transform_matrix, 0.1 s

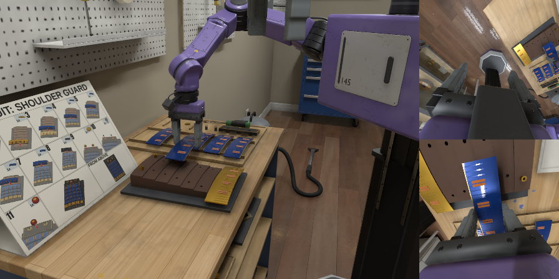R 485 -283 96, 0 0 -100, 77 -63 0, 56. L 485 157 434, 0 0 -100, 0 -100 0, 94. Base. Camera 762 610 462, -34 -87 -36, -93 36 1
right matrix: 0.633 0.774 -0.003 0.485 0.774 -0.633 -0.004 -0.283 -0.005 0.000 -1.000 0.096; gripper: 0.056
left matrix: 1.000 0.000 0.000 0.485 0.000 -1.000 0.001 0.157 0.000 -0.001 -1.000 0.434; gripper: 0.094
base: 0.000 0.000 0.000

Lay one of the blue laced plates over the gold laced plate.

right matrix: 0.626 0.780 0.000 0.477 0.780 -0.626 0.004 -0.236 0.003 -0.003 -1.000 0.093; gripper: 0.044
left matrix: 1.000 0.000 0.000 0.485 0.000 -1.000 0.000 0.157 0.000 0.000 -1.000 0.434
